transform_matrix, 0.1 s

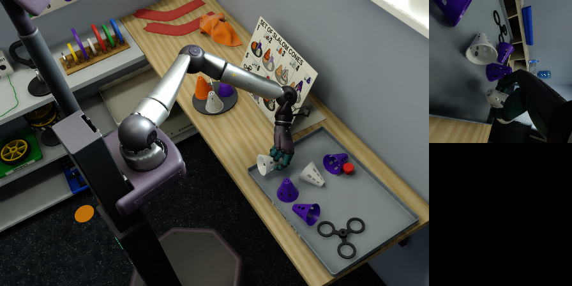R 441 -175 73, -54 17 -83, -30 -96 0, 41, tips 15 12 125, 24 66 125, 6 70 125, -10 41 62, -21 40 55. Base. Camera -191 -992 1434, 29 58 -76, 79 -60 -16
matrix: 0.790 -0.296 -0.536 0.441 -0.244 -0.955 0.168 -0.175 -0.562 -0.002 -0.827 0.073; gripper: 0.041; thumb: 0.015 0.012 0.125; index: 0.024 0.066 0.125; middle: 0.006 0.070 0.125; ring: -0.010 0.041 0.062; little: -0.021 0.040 0.055
base: 0.000 0.000 0.000

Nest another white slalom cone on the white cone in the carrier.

matrix: 0.831 -0.262 -0.490 0.447 -0.224 -0.965 0.138 -0.165 -0.509 -0.005 -0.861 0.100; gripper: 0.027; thumb: 0.016 0.018 0.124; index: 0.024 0.065 0.125; middle: 0.006 0.067 0.124
